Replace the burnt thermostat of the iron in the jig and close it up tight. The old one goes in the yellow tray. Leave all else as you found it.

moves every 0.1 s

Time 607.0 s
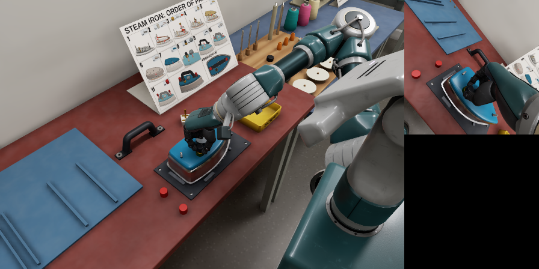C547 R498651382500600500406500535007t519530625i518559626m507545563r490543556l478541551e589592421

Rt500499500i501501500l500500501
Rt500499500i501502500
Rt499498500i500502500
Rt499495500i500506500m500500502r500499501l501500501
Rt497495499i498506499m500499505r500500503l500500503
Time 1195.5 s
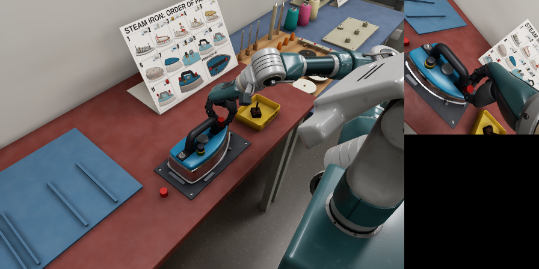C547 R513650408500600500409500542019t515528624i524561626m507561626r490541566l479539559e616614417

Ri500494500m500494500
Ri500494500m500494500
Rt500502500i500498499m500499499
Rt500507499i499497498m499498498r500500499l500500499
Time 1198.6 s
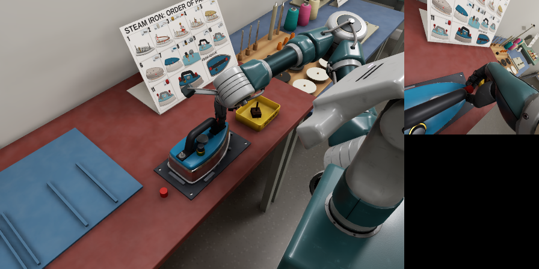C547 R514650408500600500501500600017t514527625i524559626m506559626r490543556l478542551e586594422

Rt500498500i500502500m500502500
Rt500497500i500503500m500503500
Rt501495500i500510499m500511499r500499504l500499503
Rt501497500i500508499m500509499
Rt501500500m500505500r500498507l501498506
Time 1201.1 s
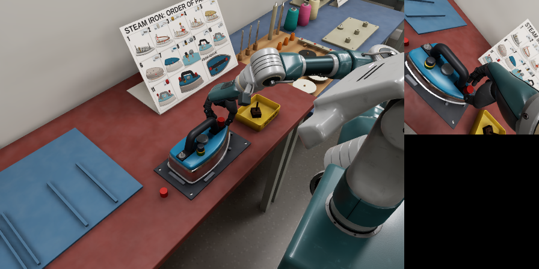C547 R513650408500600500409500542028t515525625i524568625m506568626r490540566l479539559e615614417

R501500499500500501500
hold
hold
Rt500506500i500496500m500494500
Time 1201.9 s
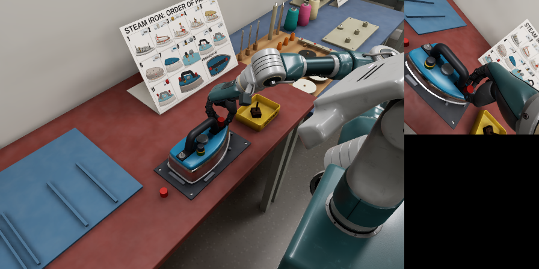C547 R513650408500600500409500542017t515528624i524562625m506559625r490540566l479539559e616614417

Ri500495500m500496500
Ri500495500m500501500
Ri500495500
R500500498500504500500i500495500
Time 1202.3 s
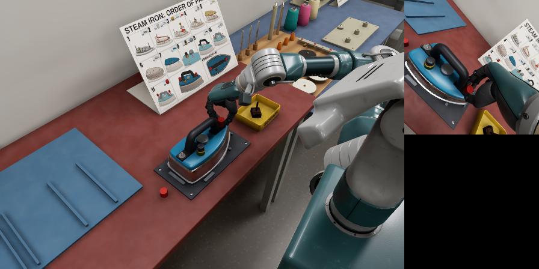C547 R513650408500600500410500543016t515528624i524558626m506559625r490540566l479539559e616614417

R501500498500512500500t500504499i499499499m500498499
R501500498500517499500t501509498i499497498m500496498r500500498l500501498
R501499499500519499500t502510498m500495499r500500497l500500497
R500499499500519500500t502508499i499495499r500500497l501500497e489488504
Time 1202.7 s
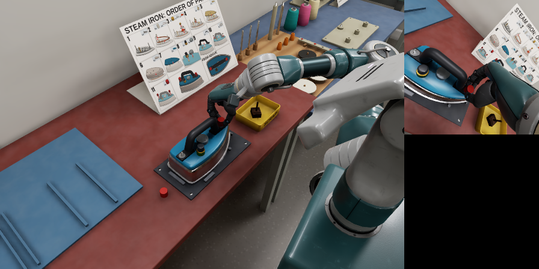C547 R514650408500600499423501564013t515530624i524558625m506558625r490540563l479539557e612612418

R501499499501519500500m500496499r500500497l501500498
R501499499501519500500i499495498r500500497l501501498
R500500499500519500500t501507498l500500498
R500499499500519500500r500500497l500500498
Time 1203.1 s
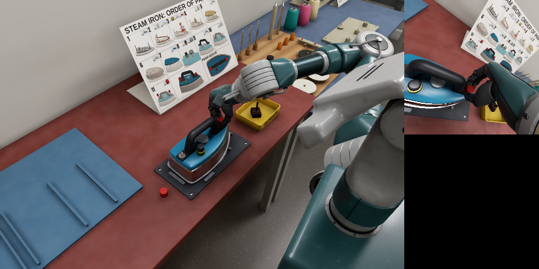C547 R514650408499600500444500583013t515530624i524557625m506558625r490540560l479540554e605606420

R501499499500519499500
R501499499500519499500r500501497l500501498
R500499498500519500500e481485502
R500499498500519500500
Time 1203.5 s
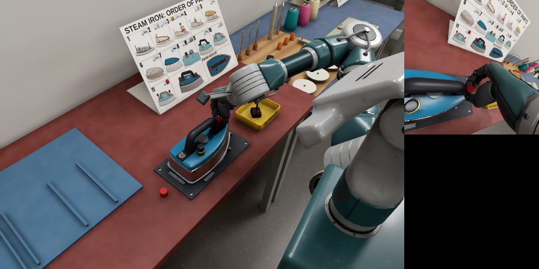C547 R514650408500600500470500596013t515530624i524557625m506558625r490541557l479540552e597600422

R500499499500519500500r500501499l500501499
R500499499500519500500
R501499499501519499500
R500499499501515499500t502508498i499496499r499501499
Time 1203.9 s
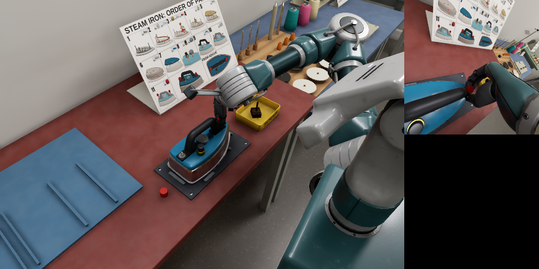C547 R514650408500600500498500600013t515530624i524557625m506558625r490542557l479541551e587596422

R500499498500507500500
hold
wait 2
Rt501504499i499498499m500498499
Rt500499500i500499500m500499500
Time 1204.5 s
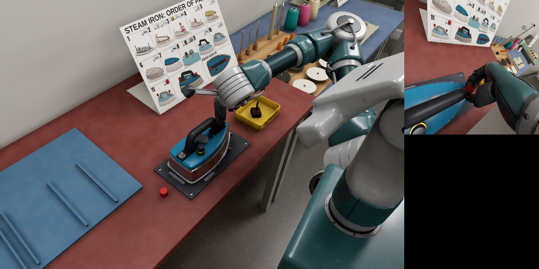C547 R514650408500600500501500600014t515529624i524558626m506558625r490542556l478541551e586595422

Ri500501500m500501500
Rt500498500i500502500m500502500
Rt500498500i500503500m500503500
Rt500497500i500503500m500503500
Rt500496500i500508500m500508500r500500503l500500502
Rt501498500r500499504l500499503
Rt501500500r501497504l501498506
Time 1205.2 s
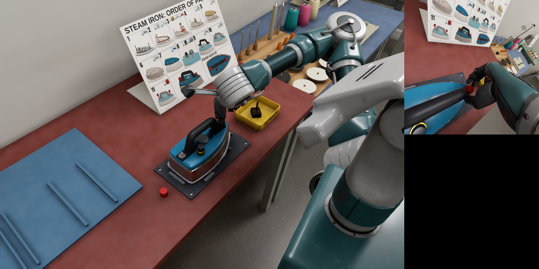C547 R514650408500600500501500600027t515524624i524566625m506567625r490542559l478541553e586595422

Rr500499505
R500499499500496500500t500501500r500499504l500500503
R500499499500488500500i499500500r500501503l500500502
R500499499500483500500r500500502l500500502
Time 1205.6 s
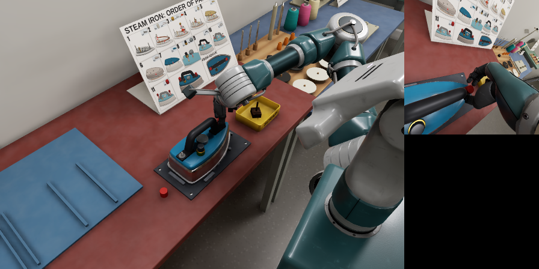C547 R514650408500600500493500600028t515525624i524568625m506568625r490540564l479540558e588596422

R501499498500481500500r500500502
R500499498501481500500
R500499498501481500500
R500500498500481500500
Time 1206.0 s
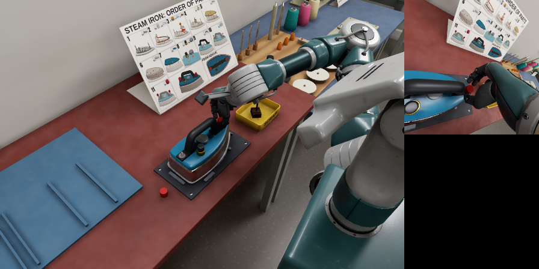C547 R514650408501600500465500594027t515525624i523568625m506568625r490540566l479539559e596600422

R500499499500481501500
R500499499500481501500
R500500499500481500500
R500500498500481500500
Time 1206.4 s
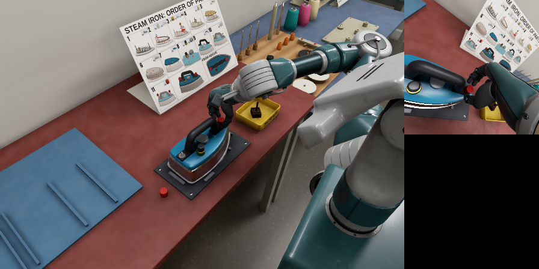C547 R514650408500600500440500580027t515525624i523568625m506568625r490540566l479539559e605606420

R500500498500481500500
R501500498500482500500
R500499499500482500500
R500499499500481501500
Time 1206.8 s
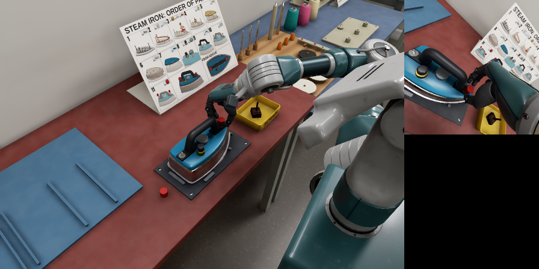C547 R514650408501600500420500560027t515525624i523568625m506568625r490540566l479539559e612611418

R500499499500481501500
R501500499500485500500
hold
hold
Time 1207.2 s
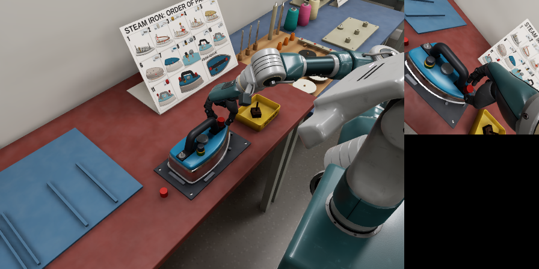C547 R514650408500600500409500542027t515525624i523568625m506568625r490540566l479539559e616614417

R500499498
hold
Rt500504500i500495500m500495500
hold
Rt500504500i500495500m500495500
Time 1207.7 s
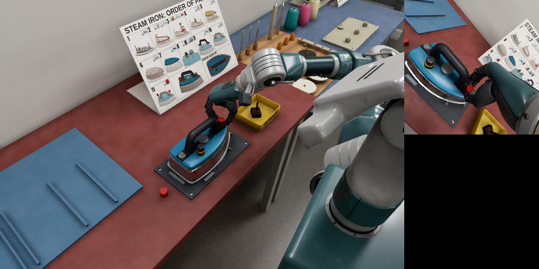C547 R514650408500600500409500543020t515528624i523563626m506564625r490540566l479539559e616614417

Rt500504500i500495500m500495500
Rt500499500i500495500m500495500
Ri500494500m500495500
Rt500501500i500499500m500499500
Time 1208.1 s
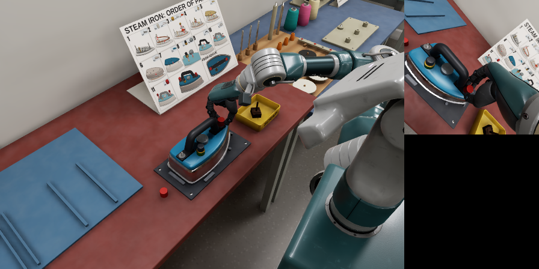C547 R513650408500600500410500543016t515528624i524559626m506559626r490540566l479539559e616614417

Rt500507499i500497499m500498499
Rt501512497i499495497m500496497r500500497l500500497
Rt501514496i499493497m500494497
R500499499500504500500r500500497l501500497
R500499499500511500500m500494498r500500497l501501498
